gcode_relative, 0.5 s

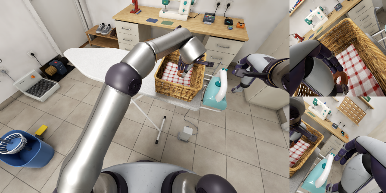R 350 -336 1131, 26 -11 -96, 88 -38 28, 60, tips 16 13 136, 26 89 138, 6 89 138, -15 90 133. L 566 -227 987, 10 -1 -99, -96 27 -10, 33, tips 16 -19 137, 24 -66 137, 5 -71 138, -13 -65 134. Camera 44 -1 1436, 61 0 -79, -1 -100 0

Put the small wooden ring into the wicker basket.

T1 G91 G1 X0.0 Y0.0 Z0.0 A0.0 B0.0 C0.0 S59.7
T2 G91 G1 X4.3 Y-9.1 Z-53.7 A0.8 B3.4 C0.1 S18.2
